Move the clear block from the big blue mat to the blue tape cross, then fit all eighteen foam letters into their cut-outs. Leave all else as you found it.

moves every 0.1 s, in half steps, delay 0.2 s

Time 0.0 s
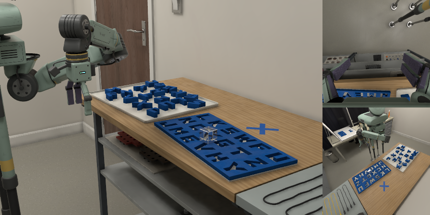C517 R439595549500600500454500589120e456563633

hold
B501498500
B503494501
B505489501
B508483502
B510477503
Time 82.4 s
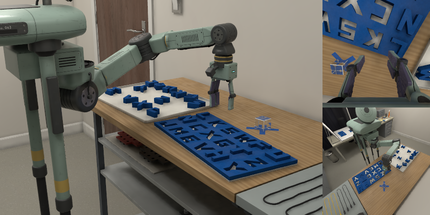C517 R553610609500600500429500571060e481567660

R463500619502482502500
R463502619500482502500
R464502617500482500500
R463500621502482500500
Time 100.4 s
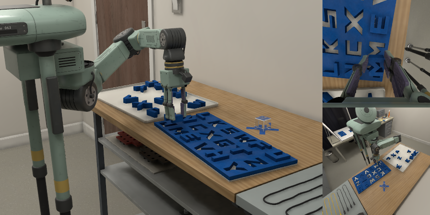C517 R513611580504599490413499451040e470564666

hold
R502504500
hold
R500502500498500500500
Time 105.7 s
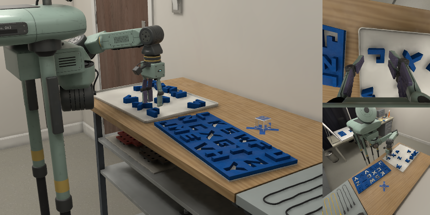C517 R492614632500600500438500578063e417571679

R500526500
R500514500
hold
hold
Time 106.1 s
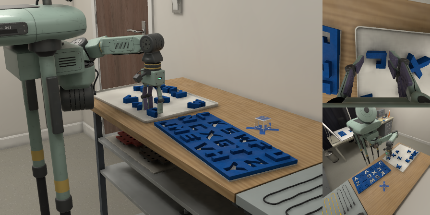C517 R492621631500600500437500578063e417574680

R500498500500500500476
hold
R500500500
hold
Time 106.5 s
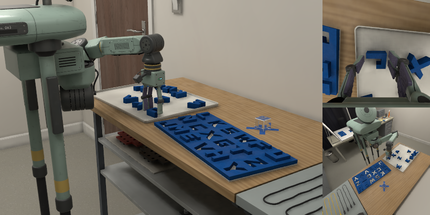C517 R492621632500600500437500578059e417574680

hold
hold
hold
hold
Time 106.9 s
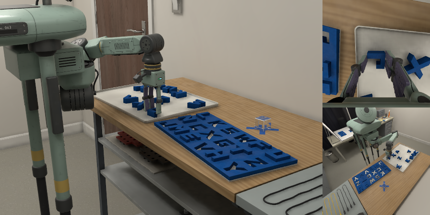C517 R492621632500600500437500578043e417574680

hold
R500498500500500500497
R500492500
R500478500500500500496
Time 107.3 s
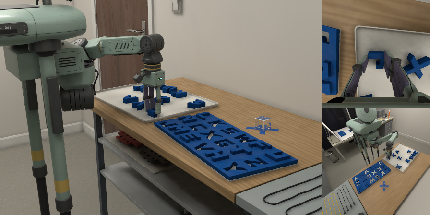C517 R492621632500600500437500578040e417574680

R500468500500500500509
R500468500
R500476500
R500484500
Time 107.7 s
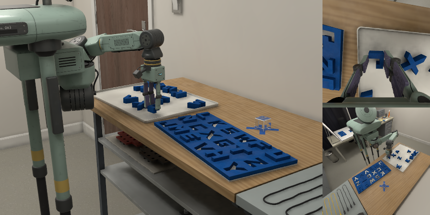C517 R492616631500600500437500578039e417572679

hold
hold
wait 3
R503496495498492500500
R505492487497482497500
